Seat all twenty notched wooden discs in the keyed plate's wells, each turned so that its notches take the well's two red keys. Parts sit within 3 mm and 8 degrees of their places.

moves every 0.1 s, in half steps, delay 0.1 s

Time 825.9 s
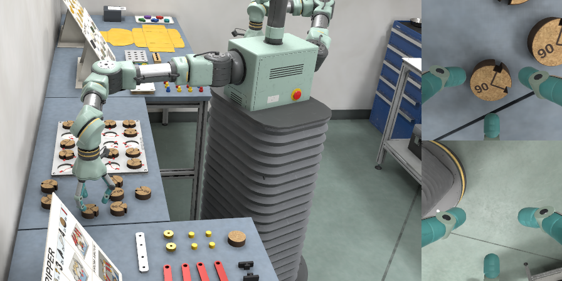C529 R564690795500600500566500575059t500462647i533519647m467519646e635626796 L437724552500600500599500517060t500538646i533481647m467481647e437654620

L502506499
hold
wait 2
L502502499
L500508497
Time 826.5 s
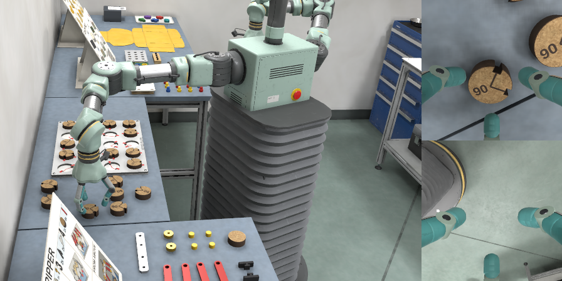C529 R564690795500600500566500575059t500462647i533519647m467519646e635626796 L437725551500600500599500517060t500538646i533481647m467481647e437654620

L500516497
L500522497
L502520499
L502516499
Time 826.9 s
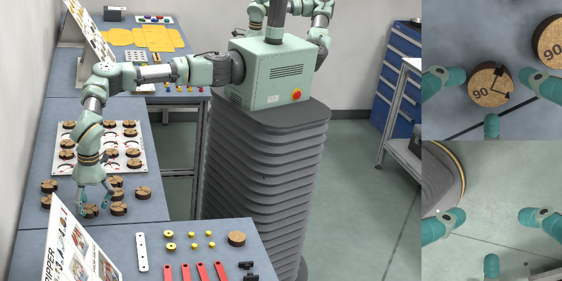C529 R564690795500600500566500575059t500462647i533519647m467519646e635626796 L436728551500600500599500517060t500538646i533481647m467481647e437655619

L503510500
L502506499
hold
hold
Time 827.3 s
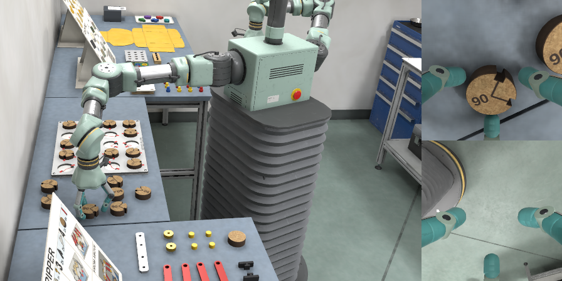C529 R564690795500600500566500575059t500462647i533519647m467519646e635626796 L436730551500600500599500517060t500538646i533481647m467481647e437655619

hold
Lt500497500i496502500m504502500
Lt500489500i490506500m510506500
Lt500489500i490506500m510506500
Lt500499500i498501499m502501499
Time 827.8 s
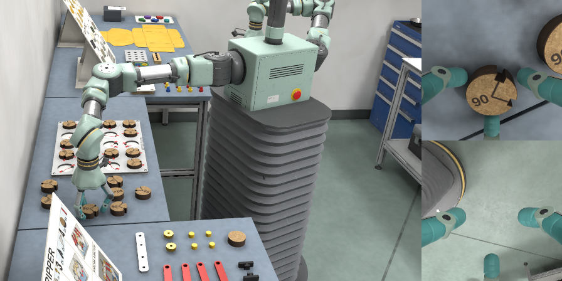C529 R564690795500600500566500575059t500462647i533519647m467519646e635626796 L436730551500600500599500517048t500532646i528484647m472484647e437655619

Lt500497498i493504497m507504497
L503498500t500491496i487508494m513507494
Lt500487495i483509493m517509493
Lt500488496i484509494m516509494
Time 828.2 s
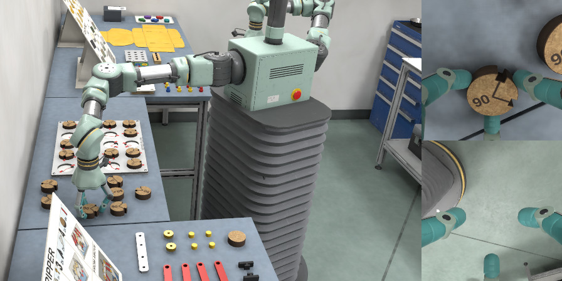C529 R564690795500600500566500575059t500462647i533519647m467519646e635626796 L436730551500600500599500517046t500532646i527485646m473485646e437655619

hold
hold
L502486499
L501472502
L497456508
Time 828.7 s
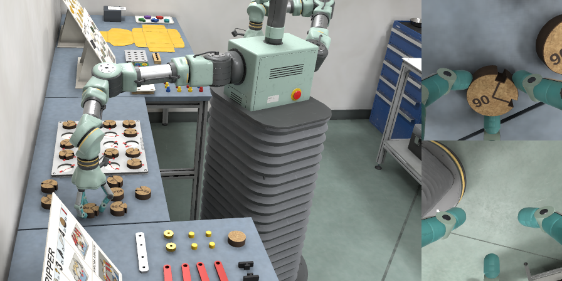C529 R564690795500600500566500575059t500462647i533519647m467519646e635626796 L436729551500600500599500517045t500531646i526485646m474485646e437655619

L493448519
L484452546
L474460572500502500500
L465474598
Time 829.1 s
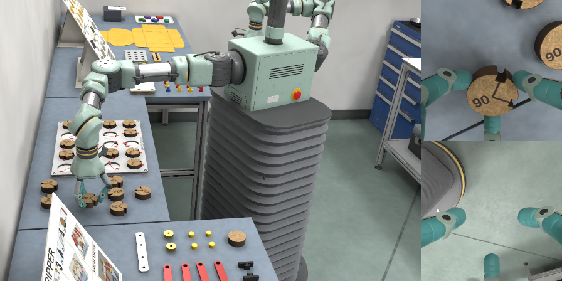C529 R564690795500600500566500575059t500462647i533519647m467519646e635626796 L434722557500600500599500517045t500531646i526485646m474485646e435653626

L460484610500504500500
L458490614
L458490614503504500500
L458490612
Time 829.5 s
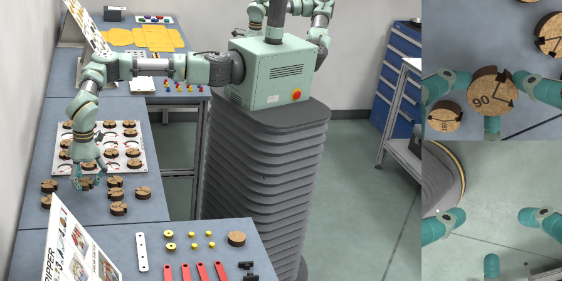C529 R564691795500600500566500575059t500462647i533519647m467519646e635626796 L426720575500600499599500515045t500531646i526485646m474485646e431652644

L456492611503504500500e500496608
L454494613500504500500
L453498614
L454498618500504500500
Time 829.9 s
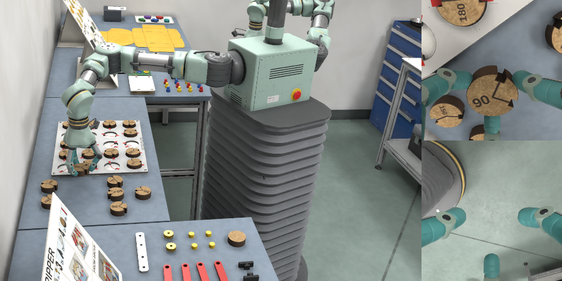C529 R564690795500600500566500575059t500462647i533519647m467519646e635626796 L419719594500600500599500513045t500531646i526485646m474485646e432651662

L455496623
L458496623
L456496621502504499500
L456498619
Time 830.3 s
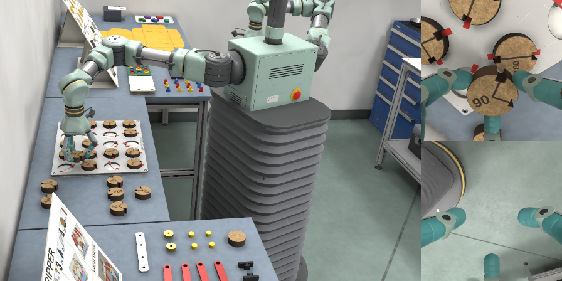C529 R564690795500600500566500575059t500462647i533519647m467519646e635626796 L411719614500600500599500512045t500531646i526485646m474485646e435649678

L455498617501504502500
L455496617
L454496615501504502500
L454496615
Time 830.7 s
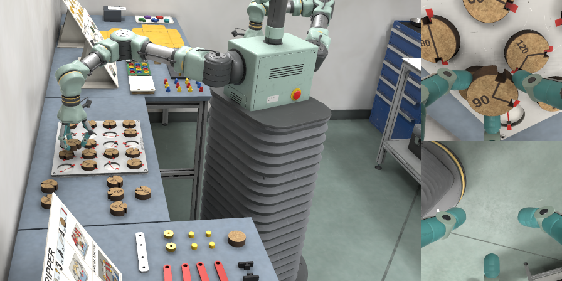C529 R564690795500600500566500575059t500462647i533519647m467519646e635626796 L403719633500600500600500510045t500531646i526485646m474485646e440648690

L455500614500504500500
L458504612
L463508608500504500500
L467510597
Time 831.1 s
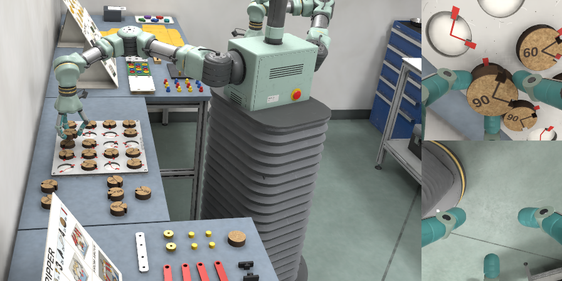C529 R564690795500600500566500575059t500462647i533519647m467519646e635626796 L395720651500600500600500508045t500531646i526485646m474485646e445647699

L471510583
L477518559501502502500
L484524534
L493526514
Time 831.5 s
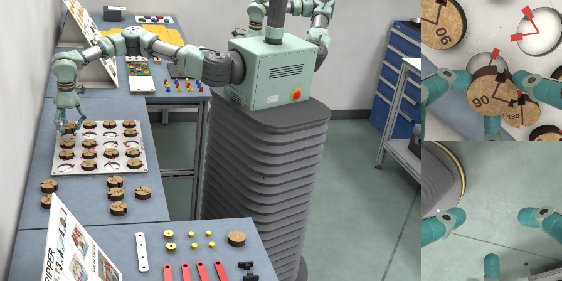C529 R564691795500600500566500575059t500462647i533519647m467519646e635626796 L391723663500600500600500506045t500531646i526485646m474485646e447649702

L498520504
L500512500
hold
hold
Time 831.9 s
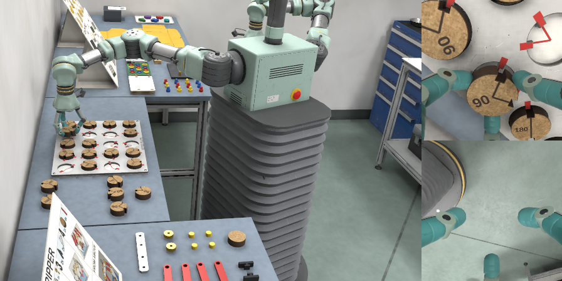C529 R564690795500600500566500575059t500462647i533519647m467519646e635626796 L390726664500600500600500506045t500531646i526485646m474485646e447651702

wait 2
L505498496
hold
L505500496
L504502499
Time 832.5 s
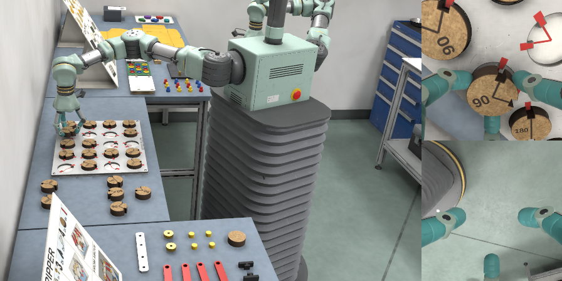C529 R564690795500600500566500575059t500462647i533519647m467519646e635626796 L390726663500600500600500506045t500531646i526485646m474485646e447651702

L504504499
L504506499
L503506500
L503506500
